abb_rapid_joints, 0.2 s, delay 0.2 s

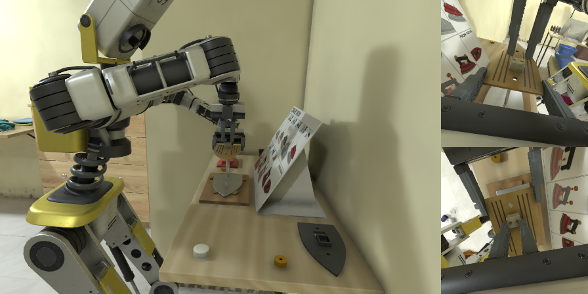R joints 108 -15 -96 74 -70 79 3, 350 183 171, 1 10 -100, 100 -9 0, 19. L joints 77 80 -103 102 -11 66 -112, 352 221 131, -6 -98 -21, -100 6 0, 90. Torso joints 380. Base. Camera 340 -710 363, -2 97 -24, 100 2 2
T_ROB_R: MoveAbsJ [108.2,-15.4,-96.3,74.5,-70.2,78.6,2.7], vmax, fine, tool0;
T_ROB_R: g_MoveTo 18.6;
T_ROB_L: MoveAbsJ [77.1,80.3,-102.6,102.3,-11.0,66.5,-111.6], vmax, fine, tool0;
T_ROB_L: g_MoveTo 89.7;
Set_torso [380.4];
Set_base [0.0,0.0,0.0];

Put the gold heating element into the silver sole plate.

T_ROB_R: MoveAbsJ [108.2,-15.4,-96.3,74.4,-70.2,78.6,2.7], vmax, fine, tool0;
T_ROB_R: g_MoveTo 44.9;
T_ROB_L: MoveAbsJ [77.1,80.3,-102.6,102.2,-11.0,66.5,-111.7], vmax, fine, tool0;
T_ROB_L: g_MoveTo 86.5;
